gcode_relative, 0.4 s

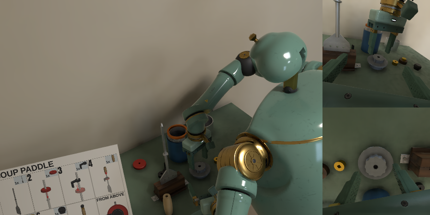R 417 61 67, 0 0 -100, 0 100 0, 64. L 301 148 93, 86 -50 -10, -51 -86 0, 110. Base. Camera -437 948 1223, 61 -53 -59, -71 -70 -10

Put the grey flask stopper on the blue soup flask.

T1 G91 G1 X-1.3 Y-1.5 Z-12.2 A0.0 B0.0 C0.0 S55.9
